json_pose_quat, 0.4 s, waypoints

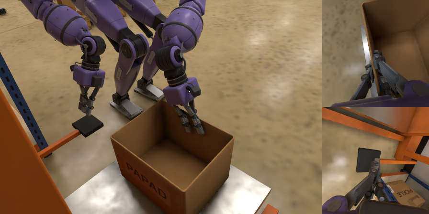R 184 -404 289, 0 -42 -91, 0 -91 42, 0. L 581 -217 297, 43 0 -90, 0 -100 0, 5. Camera 944 -708 873, -57 53 -62, 72 69 -7
{"right": {"position": [0.184, -0.404, 0.289], "rotation": [0.216, 0.976, 0.001, -0.001], "gripper": 0.000}, "left": {"position": [0.581, -0.217, 0.297], "rotation": [0.000, -0.976, 0.000, -0.218], "gripper": 0.005}}

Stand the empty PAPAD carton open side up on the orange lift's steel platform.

{"left": {"position": [0.580, -0.220, 0.277], "rotation": [-0.007, -0.976, -0.001, -0.219], "gripper": 0.045}}
